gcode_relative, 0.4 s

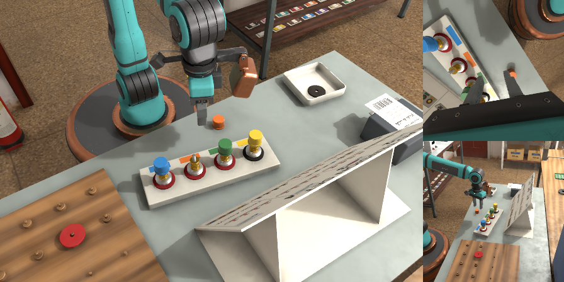R 533 -243 106, 0 -1 -100, -64 77 0, 44. Camera 866 -694 664, -36 54 -76, 83 55 -1

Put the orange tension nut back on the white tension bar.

G91 G1 X3.3 Y38.9 Z-41.2 A0.0 B0.2 C14.5 S44.2
